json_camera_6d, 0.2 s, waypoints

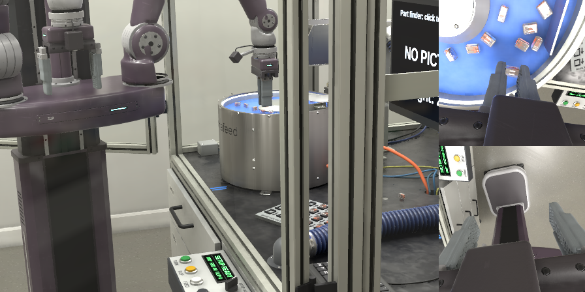R -302 -125 1508, 3 96 27, -88 16 -46, 94. L 127 -124 2021, 4 96 27, 24 25 -94, 17. Base. Camera 673, -4 -96 -27
{"right": {"position": [-0.302, -0.125, 1.508], "rotation": [0.482, 0.218, -0.849, -0.876, 0.158, -0.456], "gripper": 0.094}, "left": {"position": [0.127, -0.124, 2.021], "rotation": [0.970, -0.100, 0.224, 0.242, 0.253, -0.937], "gripper": 0.017}, "base": [0.000, 0.000, 0.000]}

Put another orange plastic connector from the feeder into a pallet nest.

{"right": {"position": [-0.303, -0.125, 1.508], "rotation": [0.482, 0.218, -0.849, -0.876, 0.159, -0.456], "gripper": 0.094}, "left": {"position": [0.128, -0.142, 1.991], "rotation": [0.977, -0.091, 0.195, 0.212, 0.255, -0.943], "gripper": 0.013}, "base": [0.000, 0.000, 0.000]}
